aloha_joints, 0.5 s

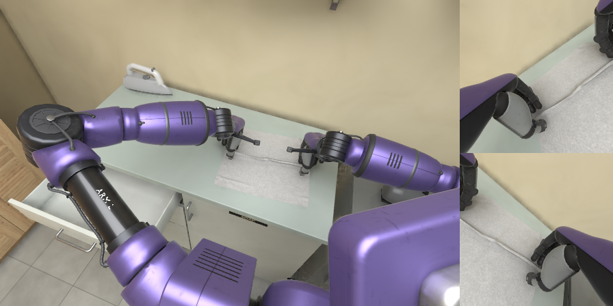R joints 96 0 -92 86 55 -82 83, 773 180 926, 0 0 -100, 99 11 0, 38, tips 26 49 218, 37 113 219, 7 113 219, -22 114 213, -48 115 191. L joints -43 115 38 119 62 -52 69, 737 504 927, 0 0 -100, -99 -11 0, 36, tips 26 -48 218, 36 -110 220, 7 -111 219, -22 -112 213, -48 -115 191. Torso joints 400. Camera 6 308 1807, 62 18 -77, 34 -94 6
[-0.755, 2.007, 0.667, 2.073, 1.090, -0.904, 1.202, 0.21, 0.026, -0.048, 0.218, 0.036, -0.110, 0.220, 0.007, -0.111, 0.219, -0.022, -0.112, 0.213, -0.048, -0.115, 0.191, 1.675, 0.002, -1.612, 1.497, 0.954, -1.431, 1.446, 0.23, 0.026, 0.049, 0.218, 0.037, 0.113, 0.219, 0.007, 0.113, 0.219, -0.022, 0.114, 0.213, -0.048, 0.115, 0.191, 0.400]

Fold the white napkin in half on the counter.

[-0.759, 2.007, 0.665, 2.072, 1.083, -0.902, 1.205, 0.09, 0.026, -0.059, 0.218, 0.036, -0.098, 0.219, 0.007, -0.101, 0.219, -0.022, -0.102, 0.213, -0.048, -0.105, 0.191, 1.674, 0.001, -1.617, 1.498, 0.945, -1.430, 1.451, 0.14, 0.026, 0.057, 0.218, 0.037, 0.103, 0.219, 0.007, 0.105, 0.219, -0.022, 0.106, 0.213, -0.048, 0.103, 0.191, 0.400]
